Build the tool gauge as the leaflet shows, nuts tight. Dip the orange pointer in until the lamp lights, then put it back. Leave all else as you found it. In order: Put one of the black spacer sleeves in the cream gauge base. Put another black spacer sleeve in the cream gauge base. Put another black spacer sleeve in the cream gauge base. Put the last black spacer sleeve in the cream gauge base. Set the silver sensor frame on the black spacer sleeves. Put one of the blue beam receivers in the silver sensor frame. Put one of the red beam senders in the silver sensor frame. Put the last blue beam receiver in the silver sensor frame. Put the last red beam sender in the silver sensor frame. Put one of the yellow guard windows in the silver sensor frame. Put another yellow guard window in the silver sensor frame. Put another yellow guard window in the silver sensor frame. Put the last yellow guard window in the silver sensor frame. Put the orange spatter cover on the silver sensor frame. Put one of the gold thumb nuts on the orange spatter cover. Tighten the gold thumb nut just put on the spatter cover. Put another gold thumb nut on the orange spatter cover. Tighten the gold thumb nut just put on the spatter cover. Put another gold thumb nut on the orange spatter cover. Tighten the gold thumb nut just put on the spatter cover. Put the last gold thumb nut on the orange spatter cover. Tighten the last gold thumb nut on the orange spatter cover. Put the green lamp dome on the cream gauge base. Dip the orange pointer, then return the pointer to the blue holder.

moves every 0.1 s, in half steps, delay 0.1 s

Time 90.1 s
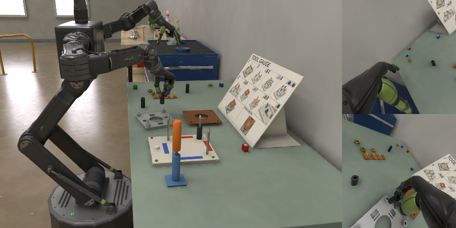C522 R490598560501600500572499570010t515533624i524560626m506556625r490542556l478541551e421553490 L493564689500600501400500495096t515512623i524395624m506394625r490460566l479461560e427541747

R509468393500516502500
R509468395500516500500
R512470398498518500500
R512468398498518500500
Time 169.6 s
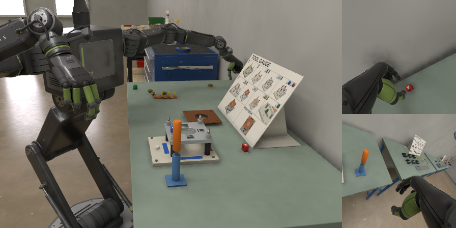C522 R446563420500600499575500434041t515519624i524575625m506575626r490540566l479539560e357545424 L590608668499600500404499473019t514477624i515429626m506456574r490460566l479461559e493545654

L497496494
L497496494
hold
hold
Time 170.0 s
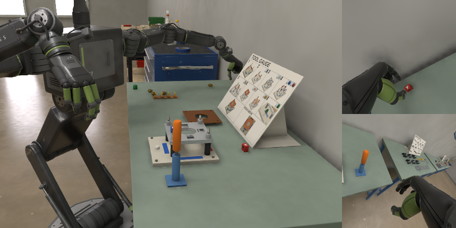C522 R446563420500600499575500434041t515519624i524575625m506575626r490540566l479539560e357545424 L590608667499600500404499474019t514477624i515429626m506456574r490460566l479461559e492545654

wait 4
Re504510499 L498512498500498500500t501502500i500499500e498512500
L498530498502496498500
L498540498502496500500
L498540498500496500500
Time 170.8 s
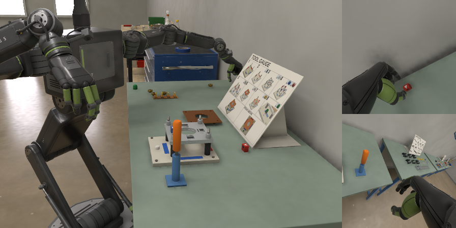C522 R446564420499600499575500434041t515519624i524575625m506575626r490540566l479539560e358546424 L590612667500600501404500472021t515478624i515428626m506456574r490460566l479461559e492547654

L497536496
L497524496
L498510498
hold
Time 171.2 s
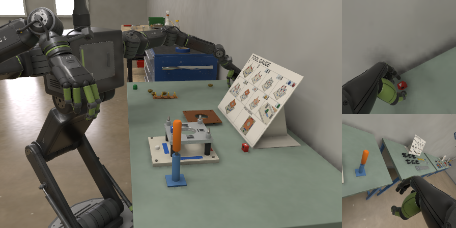C522 R446563420500600499575500434041t515519624i524575625m506575626r490540566l479539560e358546424 L589619667499600500404500470022t515479624i515428626m506456575r490460566l479461559e494548653

hold
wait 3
L500496500
L500496502
hold
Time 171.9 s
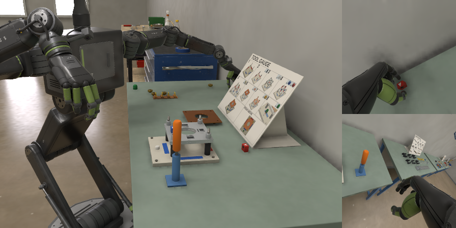C522 R446563420500600499575500434041t515519624i524575625m506575626r490540566l479539560e358546424 L590620667499600501404500470022t515479624i515428626m506456575r490460566l479461559e494548652

hold
L498496498
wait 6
Lt500495500i500505500
hold
Lt500495500i500506500
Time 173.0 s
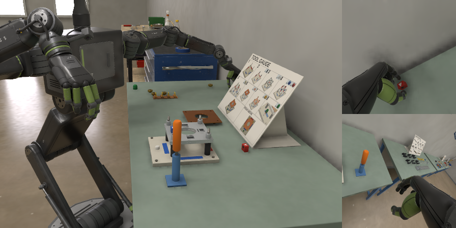C522 R446563420500600499575500434041t515519624i524575625m506575626r490540566l479539560e358546424 L590620667499600501404500470019t515477624i516430626m506456575r490460566l479461559e494548652

Lt500496500i500506500
Lt500496500i500506500
Lt500496500i500506500
Lt499496500i500506500
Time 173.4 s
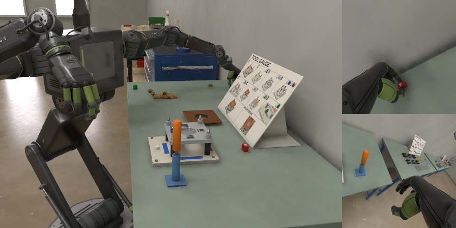C522 R446563420500600499575500434041t515519624i524575625m506575626r490540566l479539560e358546424 L589620667499600501404500470010t516472624i516437626m506456575r490460566l479461559e494548652

Lt499496500i500506500
Lt500496500i501506500
Lt500499500i500503499
Lt501494498i501507497m500500498r500500499
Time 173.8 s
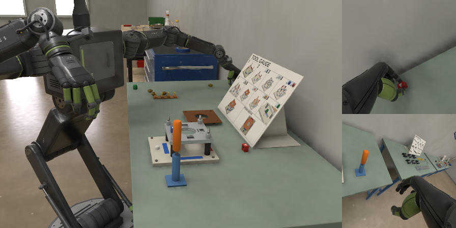C522 R446563420500600499575500434041t515519624i524575625m506575626r490540566l479539560e358546424 L590620667499600501404500470005t515469625i516441626m506456575r490460566l479461559e494548652

Lt501490497i502511496m501500497r500500497l500500498
Lt501487496i502511496l501500497
Li502511496m500500497r500500497
Lm500500497r500500497l501499497
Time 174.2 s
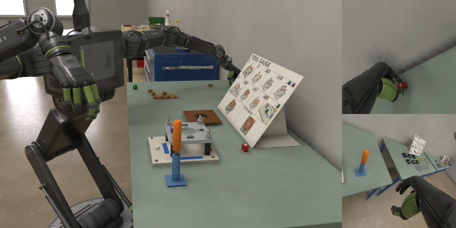C522 R446563420500600499575500434041t515519624i524575625m506575626r490540566l479539560e358546424 L590620667499600501404500470004t515469624i516443626m507456572r490460563l479461558e494548652

Lm500500497
Lt502488497m500500497r500500497l500500498
L498484498m500500497r500500497l500500498
L498460498
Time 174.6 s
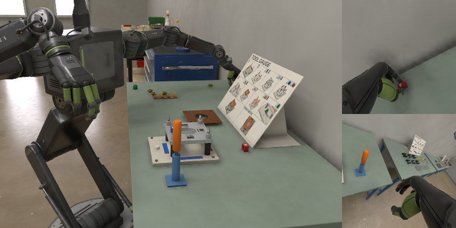C522 R446563420500600499575500434041t515519624i524575625m506575626r490540566l479539560e358546424 L589619667499600501404500470003t515468624i516443625m506456568r490460560l479461554e494548652

L494434491m500500497r500499497l500499498
L490414477500502500500
L482406459
L477412439500502500500m500499498r499499499l500499499
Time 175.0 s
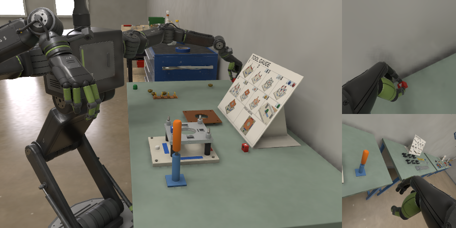C522 R446563420500600499575500434041t515519624i524575625m506575626r490540566l479539560e358546424 L588605664500600501404500471003t515468624i516443625m507456565r491459557l479460552e490545655

L474426423500504500500
L471444410
L468458400m500500499r500498499l500499499e487500506
L467468396498502502500e492502503
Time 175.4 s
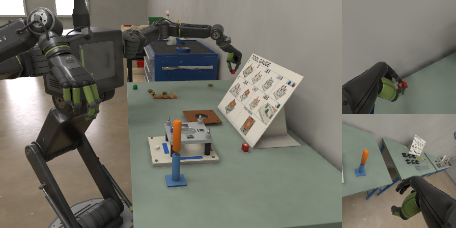C522 R446563420500600499575500434041t515519624i524575625m506575626r490540566l479539560e358546424 L582590647500600501404500473004t515468624i516443625m507455564r490458556l478459551e484541658

L466478394498504500500e500500500
L464492391
L464498391500502502500
L464500393500502502500
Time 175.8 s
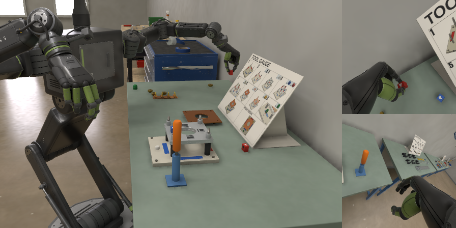C522 R446563420500600499575500434041t515519624i524575625m506575626r490540566l479539560e358546424 L574587624500600501403501474004t515468624i516443625m507455563r490457556l478458550e484542658

L464498393
L464498393498504502500
L464500393
L466500392500502500500
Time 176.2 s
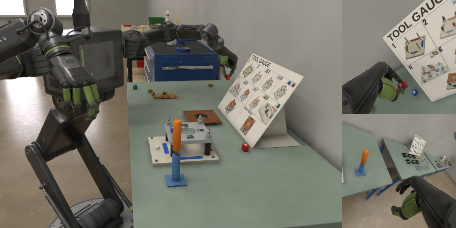C522 R446563420500600499575500434041t515519624i524575625m506575626r490540566l479539560e358546424 L566586600500600501403500476004t515468624i516443625m507455563r490457556l478458550e491544654

L466500394500502500500
L465498397500504500500
L463496397
L463498397500502502500e567530423
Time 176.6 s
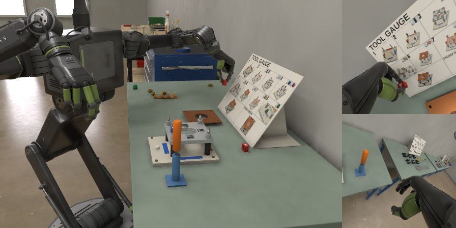C522 R446563420499600499575500434041t515519624i524575625m506575626r490540566l479539560e358546424 L559587577500600501402500478004t515468624i516443625m507455563r490457556l478458550e505552644

L463500395500502502500
L460500393500504500500
L461500395e552514405
L463498395e547492400
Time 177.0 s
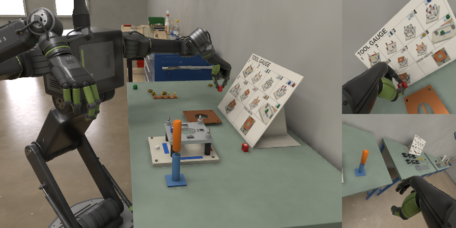C522 R446564420499600499575500434041t515519624i524575625m506575626r490540566l479539560e358546424 L550587554500600501402500480004t515468624i516443625m507455563r490457556l478458550e518558625

L463498395498502500500e539474399
L461498395498504500500e529462405
Re498496500 L461498397e524456400
Re502502500 L463498397500502500500e514448398
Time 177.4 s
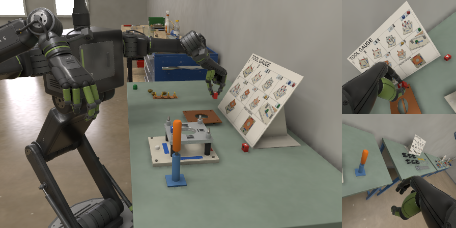C522 R446563419500600499575500434041t515519624i524575625m506575626r490540566l479539560e358546424 L542587530500600501402500482004t515468624i516443625m507455563r490457556l478458550e527554603

L463500399e506448397
Re502502498 L465494397498504500500e493438398
L465504397e483440395
L466510401t503488496e475450397
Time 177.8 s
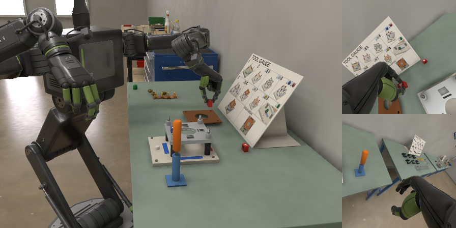C522 R446564419500600499575500434041t515519624i524575625m506575626r490540566l479539560e358546424 L534587507500600501401500483004t515468624i516443625m507455563r490457556l478458550e528541580

L469512408498502500500e473468405
L474522423e475494421
L480528449500502500500e482510444
L491530473
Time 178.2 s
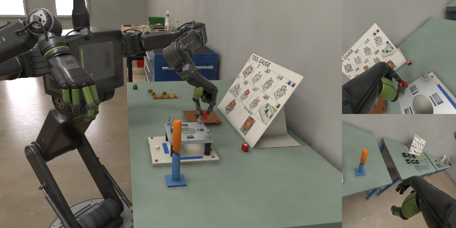C522 R446564419500600499575500434041t515519624i524575625m506575626r490540566l479539560e358546424 L527592487499600501401500484004t517468624i516443626m507455563r490457556l478458550e522535560

L496524491
L498510498
hold
hold
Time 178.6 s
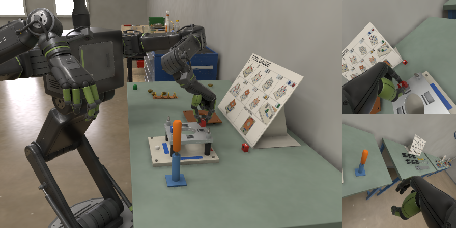C522 R446564419500600499575500434041t515519624i524575625m506575626r490540566l479539560e358547424 L527596485499600502401500485004t517468624i516443626m507455563r490457556l478458550e521537555

Lt500488497
hold
L501498504
L501498508
hold
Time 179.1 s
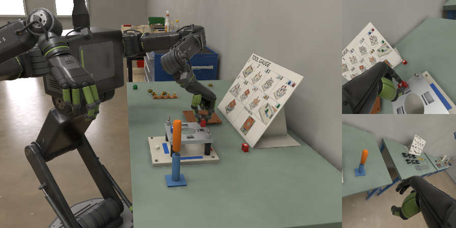C522 R446564419500600499575500434041t515519624i524575625m506575626r490540566l479539560e358547424 L527596485500600501401500485004t516468624i516443626m507455563r490457556l478458550e521537555

hold
hold
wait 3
L499502506498502500500
L500504510
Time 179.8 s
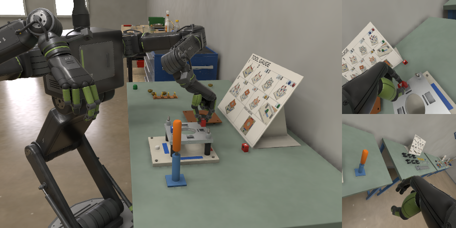C522 R446564419500600499575500434041t515519624i524575625m506575626r490540566l479539560e358547424 L527596485500600501401500485004t516468624i516443626m507455563r490457556l478458550e521537556

L499506508500502500500
L499508506
L499512504
L499516504
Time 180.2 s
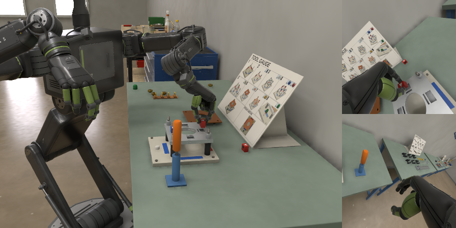C522 R446564419500600499575500434041t515519624i524575625m506575626r490540566l479539560e358547424 L527597486499600501401500486004t516468624i516443626m507455563r490457556l478458550e522538557

hold
hold
L500498502
hold
hold
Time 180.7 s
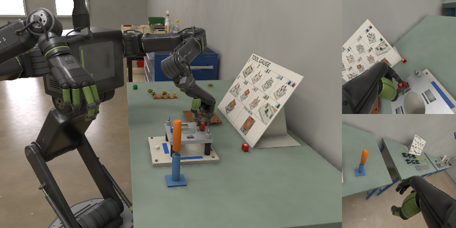C522 R446564419500600499575500434041t515519624i524575625m506575626r490540566l479539560e358547424 L527600486499600501401500486004t516468624i516443626m507455563r490457556l478458550e522539557

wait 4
L500498500
L500500498
L498504500
L499508504
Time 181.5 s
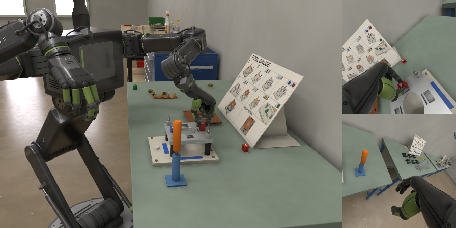C522 R446564419500600499575500434041t515519624i524575625m506575626r490540566l479539560e358547424 L527600486499600501401500486004t516468624i516443626m507455563r490457556l478458550e522540556

L499508504
L501506504
hold
hold
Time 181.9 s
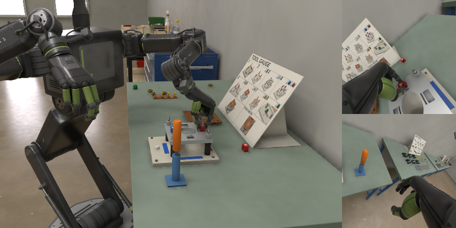C522 R446564419500600499575500434041t515519624i524575625m506575626r490540566l479539560e358547424 L527602486499600501401500486004t516468624i516443626m507455563r490457556l478458550e522541556

L498498502
hold
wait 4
Lt500494498i500506498
Lt501500500i500501500
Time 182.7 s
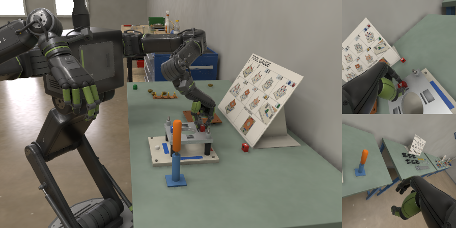C522 R446564419500600499575500434041t515519624i524575625m506575626r490540566l479539560e358547424 L527602486499600501401500486004t516468624i516443626m507455563r490457556l478458550e522541556

Lt500502500i500498500
Lt500504500i500496500
Lt500510500i500488500m500500502r500501502l500501501
Lt499509500i499488500m500499504r500504504l501502505
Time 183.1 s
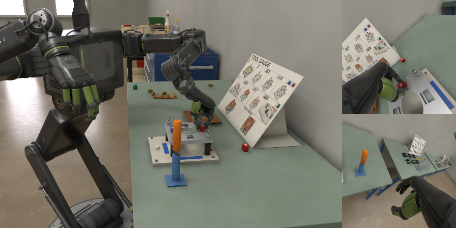C522 R446564419500600499575500434041t515519624i524575625m506575626r490540566l479539560e358547424 L527602486499600501401500486007t516470625i516441626m507455563r490457556l478458550e522541556

Lt499504500i499492500m500501504r500501505l500502504
Lm500502508r500501503l501502504
Lm500502507r500499504l500501504
Lm500501504r500500504
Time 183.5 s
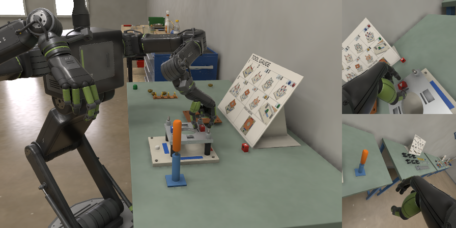C522 R446564419500600499575500434041t515519624i524575625m506575626r490540566l479539560e358547424 L527602486499600501401500486019t515477624i515430626m507456568r490459560l478460555e522541556

L501486504m500500502l500499503
L501464504m500499502r500500502l501500502
L500450520500498500500
L497448551500494500500r500501501e507460539
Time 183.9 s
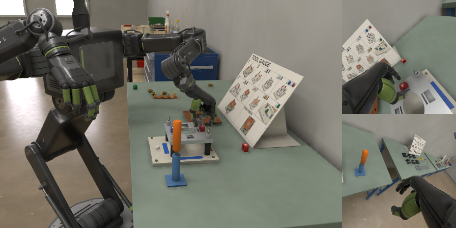C522 R446564419500600499575500434041t515519624i524575625m506575626r490540566l479539560e358547424 L527599486499600501401499486018t515477624i515430626m507457573r490459564l478461559e522539557

L496460580500492500500r500501501e509448559
L498476600500490500500e510450577
L497490608500490500500e507458584
L493496609500488500500e508478586
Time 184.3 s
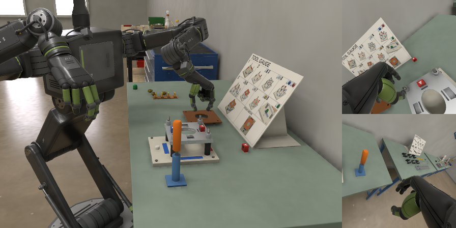C522 R446564419500600499575500434041t515519624i524575625m506575626r490540566l479539560e358546424 L526591501500600500402500481019t515477624i515430626m507456574r490460566l479461559e524530569

L493498609500488502500e508504588
L496500611502490502500e507516596
L502500611502490500500
L510500610502488500500
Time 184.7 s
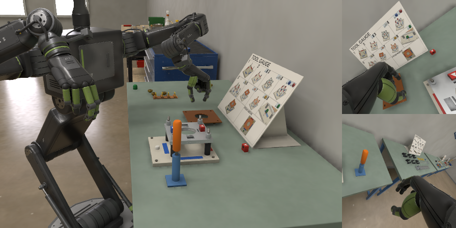C522 R446564419500600500575500434041t515519624i524575625m506575626r490540566l479539560e358546424 L526590524500600500404500473019t515477624i515430626m507456574r490460566l479461559e526529590

L518504609500488500500
L524508607500490500500
L530510606500490502500
L535508603502490502500
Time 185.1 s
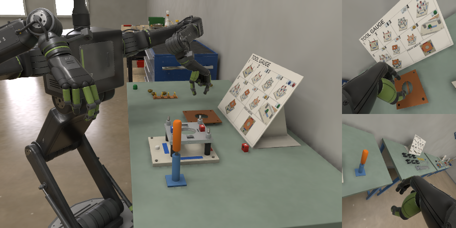C522 R446564419500600500575500434041t515519624i524575625m506575626r490540566l479539560e358546424 L530591548500600500406500465019t515477624i515430626m507456574r490460566l479461559e522534614

L540508598502490500500
L546510593500488498500
L551514590500488500500
L557516587502490500500
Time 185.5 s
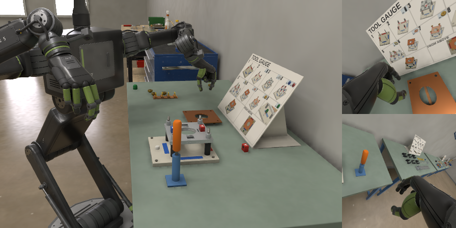C522 R446564420500600499575500434041t515519624i524575625m506575626r490540566l479539560e358546424 L537593567499600500409499459019t515477624i515430626m507456574r490460566l479461559e511543636

L560514585502490498500
L562514582500488498500
L562516582500488498500
L564520584500490498500
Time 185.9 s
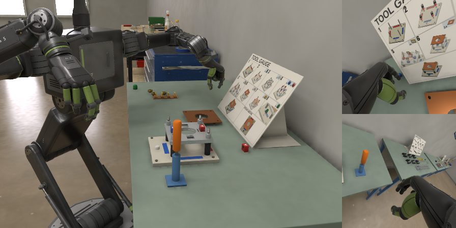C522 R446563420500600499575500434041t515519624i524575625m506575626r490540566l479539560e358546424 L552597588499600500413499450019t515477624i515430626m507456574r490460566l479461559e501550647

L556524575500492500500e477516516
L545528559500492500500e487512506
L532530539502494498500e494506501
L516528519e498500500
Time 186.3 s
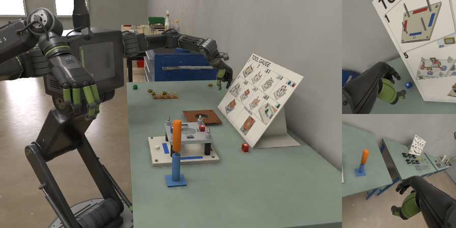C522 R446564420500600499575500434041t515519624i524575625m506575626r490540566l479539560e358547424 L565603604498600500417498445019t515477624i515430626m507456574r490460566l479461559e496553651

L503522506500498498500e498500500
Le500502500
hold
hold
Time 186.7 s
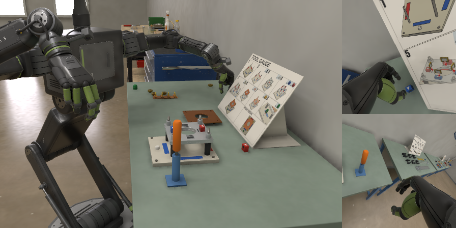C522 R446564420500600499575500434041t515519624i524575625m506575626r490540566l479539560e358547424 L567608607499600500418499443019t515477624i515430626m507456574r490460566l479461559e496553652

hold
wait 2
L497498496
hold
hold
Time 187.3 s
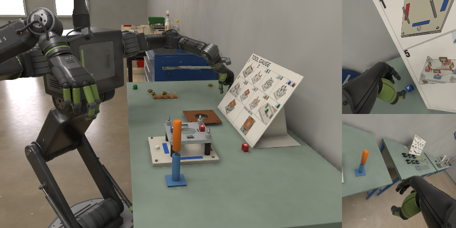C522 R446563420500600499575500434041t515519624i524575625m506575626r490540566l479539560e358547424 L567608607500600500418500443019t515477624i515430626m507456574r490460566l479461559e496553651

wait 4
L497514496t500502500i500498500
L497532494500502500500
L497540494
L497540496
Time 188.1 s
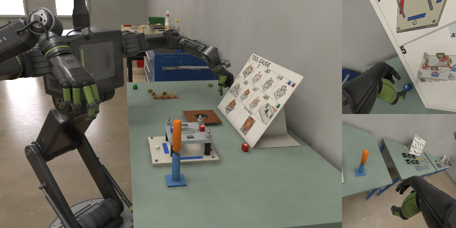C522 R446563420500600499575500434041t515519624i524575625m506575626r490540566l479539560e358547424 L566612606499600500417500444021t515478624i515428626m507456574r490460566l479461559e496553651

L498534498
L498524500
L498512500500500500500
hold
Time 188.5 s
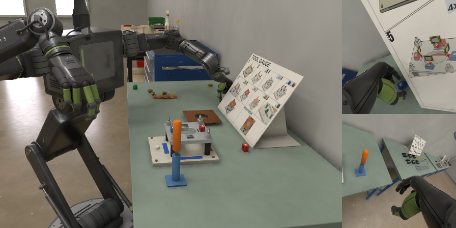C522 R446563420500600499575500434041t515519624i524575625m506575626r490540566l479539560e358547424 L566619606499600500417500444022t515479624i515428626m507456574r490460566l479461559e497553650

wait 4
Lt500494500i500506500
hold
Li500507500
Lt500495500i500507500
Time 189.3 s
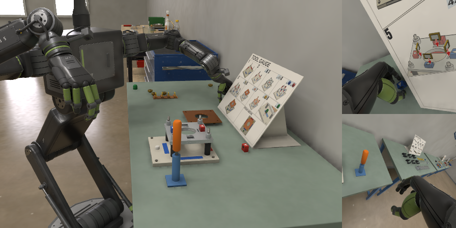C522 R446563420500600499575500434041t515519624i524575625m506575626r490540566l479539560e358547424 L566620606499600500417499444016t515475625i515432626m507456574r490460566l479461559e498552650

Lt500496500i500507500
Lt500496500i501507500
Lt500496500i501507500
Lt500495500i501507500
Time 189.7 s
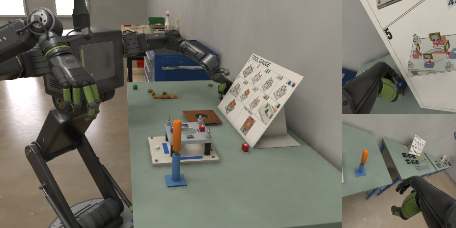C522 R446563420500600499575500434041t515519624i524575625m506575626r490540566l479539560e358547424 L566620606499600500417499444008t515470625i515439626m507456574r490460566l479461559e498552650

Lt500498500i500504499
Lt501494498i501507497m500501499r500500499l500500499
Lt501489496i502511495m500500497r500500497l500500497
Lt501487496i502512496l501500497
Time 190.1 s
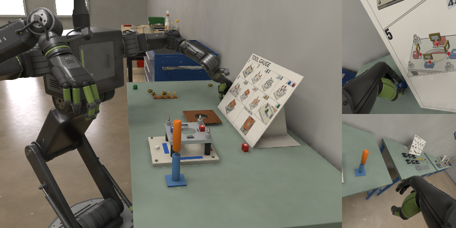C522 R446563420500600499575500434041t515519624i524575625m506575626r490540566l479539560e358547424 L566620606499600500417500444005t515469625i516442627m507456574r490460566l479461559e498552650

Lt501487496i502512496m500500497r500500497
Lm500500497r500500497l501499497
Lm500500497
Lm500500497r500500497
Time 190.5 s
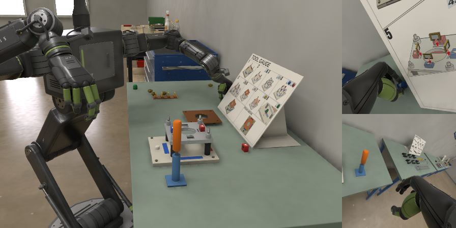C522 R446563420500600499575500434041t515519624i524575625m506575626r490540566l479539560e358547424 L566620606499600500417499444003t515468624i516443626m507456570r490460562l479461556e498552650

Lm500500497r500500497l500500498
L498486500500504500500
L498464498500508500500m500500497r500499498l500500498
L497438494500516500500
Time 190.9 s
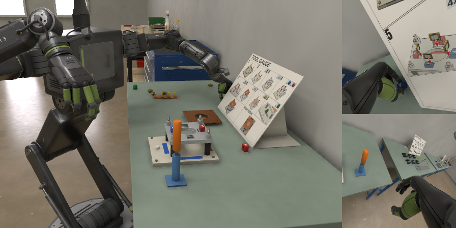C522 R446563420500600499575500434041t515519624i524575625m506575626r490540566l479539560e358547424 L566619606499600500416499445003t515468624i516443626m507456567r491460558l479460553e497553650

L494412491500526500500m500500497r499499499l500499499
L491400483500532500500
L484398470500536500500m500499498r499499499e489510504
L479404453500538500500
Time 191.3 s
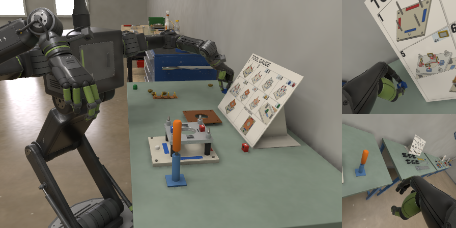C522 R446563420500600499575500434041t515519624i524575625m506575626r490540566l479539560e358547424 L565602603499600500408500461003t515468624i516443626m507456564r490459557l479460552e493554653

L476414433500538500500r500499499l500499499
L471430418500538500500
L467446408500538500500
L462462405500538502500
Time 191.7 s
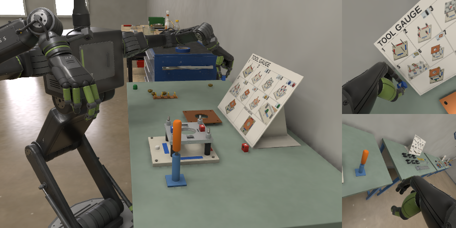C522 R446563420500600499575500434041t515519624i524575625m506575626r490540566l479539560e358547424 L560583590500600500401500488004t515468624i516443626m507455563r490458556l478459551e496552651

L462478401500536502500
L463494397500536500500
L465502397498538500500
L465506399498538500500e537466457
